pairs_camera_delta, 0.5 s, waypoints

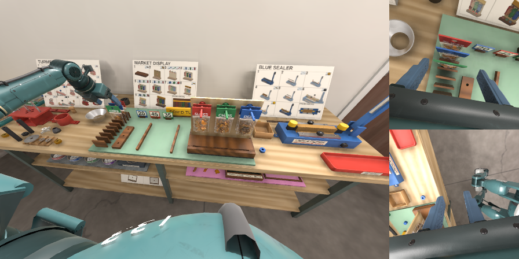R 413 8 222, 0 75 66, -10 66 -75, 35. L -418 -131 631, 5 32 95, 99 7 -8, 88. Base. Head 14 42. Camera 487, 0 -74 -67

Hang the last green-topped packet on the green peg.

R: position x=+0 y=+0 z=+0 | L: position x=-7 y=+0 z=+9 rotation rx=+0.2 ry=-0.1 rz=+0.0 | base forward=+0 left=+0 turn_left=+0.0 | head pan=+0.2 tilt=+0.1
